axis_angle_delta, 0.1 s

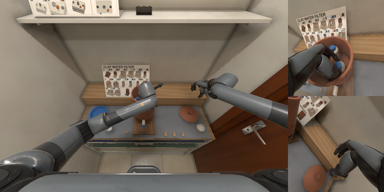R 585 -375 367, 5 -10 -99, 96 27 2, 52, tips 17 12 124, 27 81 125, 6 81 124, -13 41 66. L 562 -35 329, 2 -33 -94, -83 -53 16, 13, tips 16 -25 124, 25 -66 125, 6 -44 75, -13 -40 66. Base. Head 0 50. Camera 127 -1 875, 64 0 -77, 0 -100 0

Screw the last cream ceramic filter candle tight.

right position: 0.0 0.0 0.0; gripper: 5.2; thumb: 0.0 0.0 0.0; index: 0.0 0.0 0.0; middle: 0.0 0.0 0.0; ring: 0.0 0.0 0.0
left position: 0.0 0.0 -0.1; gripper: 1.1; thumb: 0.0 0.0 0.0; index: -0.1 0.6 0.0; middle: 0.0 0.0 0.0; ring: 0.0 0.0 0.0
base: 0.0 0.0 0.0
head: 0.2 0.0
